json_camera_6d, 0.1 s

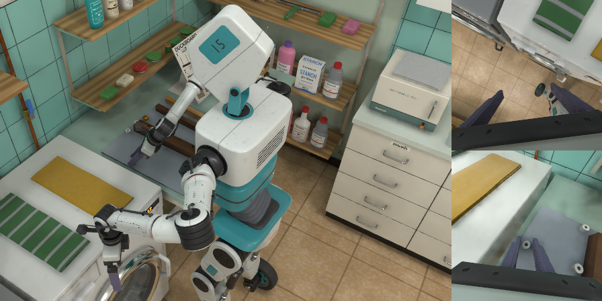R -393 38 1948, -62 49 61, 15 -69 71, 31. L -338 370 1459, -4 71 70, -9 -70 71, 128. Base. Camera 2254, 5 -71 -71
{"right": {"position": [-0.393, 0.038, 1.948], "rotation": [-0.773, -0.527, -0.352, 0.150, -0.692, 0.707], "gripper": 0.031}, "left": {"position": [-0.338, 0.370, 1.459], "rotation": [-0.995, 0.031, -0.095, -0.090, -0.703, 0.706], "gripper": 0.128}, "base": [0.000, 0.000, 0.000]}

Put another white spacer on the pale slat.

{"right": {"position": [-0.394, 0.042, 1.953], "rotation": [-0.773, -0.527, -0.352, 0.150, -0.692, 0.707], "gripper": 0.031}, "left": {"position": [-0.338, 0.370, 1.459], "rotation": [-0.995, 0.031, -0.095, -0.090, -0.703, 0.706], "gripper": 0.128}, "base": [0.000, 0.000, 0.000]}
